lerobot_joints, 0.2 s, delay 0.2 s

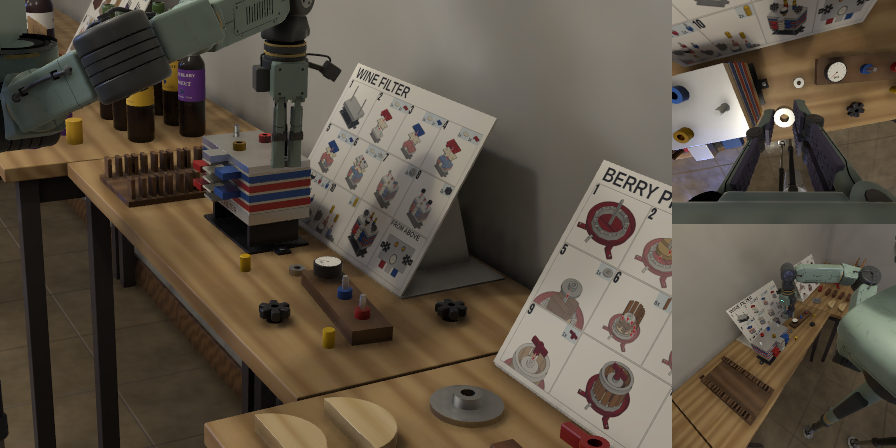R joints 57 111 -73 117 -64 94 49, 620 45 187, 0 -1 -100, 25 -97 0, 23. Torso joints 592. Base. Camera 664 -1549 655, 2 94 -34, 100 -1 3
{"j1.pos": 57.3, "j2.pos": 111.4, "j3.pos": -73.5, "j4.pos": 116.9, "j5.pos": -63.6, "j6.pos": 94.3, "j7.pos": 49.2, "grip.pos": 19, "t1.pos": 592.4, "forward.pos": 0.0, "left.pos": 0.0, "turn_left.pos": 0.0}

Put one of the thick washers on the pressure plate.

{"j1.pos": 45.0, "j2.pos": 112.7, "j3.pos": -71.4, "j4.pos": 114.5, "j5.pos": -61.5, "j6.pos": 96.1, "j7.pos": 60.3, "grip.pos": 1, "t1.pos": 592.1, "forward.pos": 0.1, "left.pos": 0.0, "turn_left.pos": 0.0}
